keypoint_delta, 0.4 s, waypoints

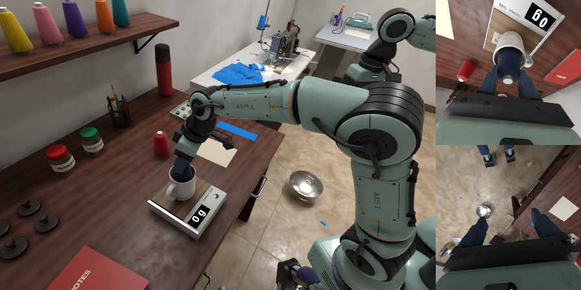R 428 335 574, 0 100 0, -97 0 -24, 94. L -58 474 428, -28 96 8, -27 0 -96, 43. Camera 662, 6 68 73, 100 -9 0

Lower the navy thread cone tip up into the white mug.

R500500500 L501514500501500505498500495
